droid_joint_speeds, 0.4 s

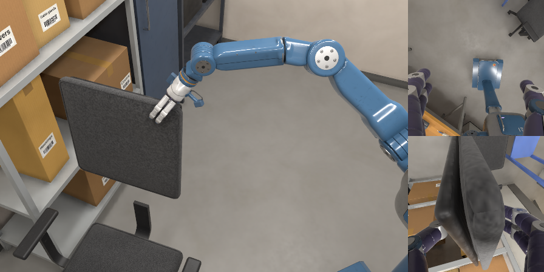R joints 145 44 55 -36 -49 -65, 651 -644 388, 48 -22 -85, 69 70 20, 66, tips 0 -42 145, 12 41 146, -12 42 147. L joints 155 0 44 0 -110 90, 550 224 623, 0 0 -100, 0 -100 0, 126, tips 0 75 145, 12 -74 147, -12 -74 147. Torso joints 844. Camera 894 182 1188, -29 -62 -73, -92 40 3

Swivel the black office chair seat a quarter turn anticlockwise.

[-0.07, 0.04, -0.13, 0.15, 0.05, -0.25, 0.59, 0.000, 0.000, 0.000, 0.000, 0.000, 0.000, 0.000, 0.000, 0.000, 0.00, 0.00, 0.00, 0.00, 0.00, 0.00, 0.00, 0.000, 0.000, 0.000, 0.000, 0.000, 0.000, 0.000, 0.000, 0.000, 0.000]
